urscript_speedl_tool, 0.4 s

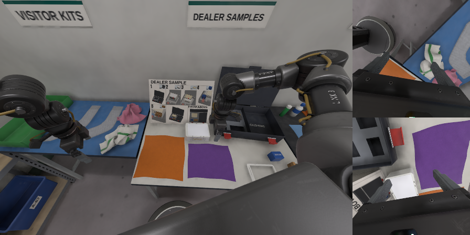R 214 549 394, 0 100 -1, -4 -1 -100, 110. L -382 468 243, 0 100 0, -45 0 89, 110. Base. Head -17 48. Camera 670, 0 74 67, 100 0 0

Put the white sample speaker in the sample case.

speedl(in_tool([-0.168, -0.099, 0.059, 0.01, -0.02, -0.02]), a=5) # right
rq_move(0) # right
speedl(in_tool([0.000, 0.000, 0.000, 0.00, 0.00, 0.00]), a=5) # left
rq_move(0) # left
set_base([0.000, 0.000, 0.000])
set_head([0.00, 0.00])
